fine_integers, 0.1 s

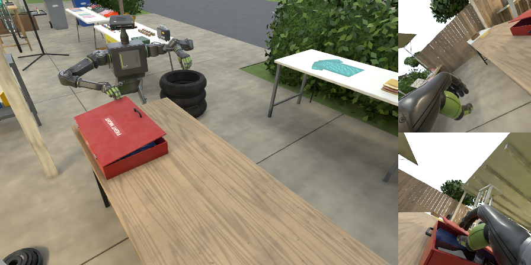R 572 -213 137, 87 19 -46, 48 -6 88, 16, tips 15 30 125, 23 61 125, 6 61 125, -10 41 66, -22 39 59. L 431 334 205, 34 6 -94, -92 -17 -34, 24, tips 15 -27 125, 21 -66 125, 4 -66 125, -12 -67 122, -28 -68 110. Base. Camera 2087 -431 890, -72 39 -58, 47 88 0
57208,-21266,13739,15667,16513,11397,1555,1463,3038,12485,2340,6090,12515,637,6094,12489,-983,4069,6584,-2167,3914,5924,43104,33443,20534,-21919,18350,-3287,2410,1498,-2720,12464,2087,-6618,12545,421,-6641,12498,-1249,-6659,12178,-2777,-6839,10952,0,0,0

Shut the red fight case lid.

57168,-21239,13647,15617,16520,11336,1164,1471,3445,12374,2339,6098,12514,635,6103,12486,-987,4072,6517,-2146,3917,5930,43107,33447,20519,-21909,18346,-3292,2404,1500,-2730,12463,2089,-6667,12488,419,-6647,12495,-1248,-6676,12183,-2774,-6857,10954,4,1,0
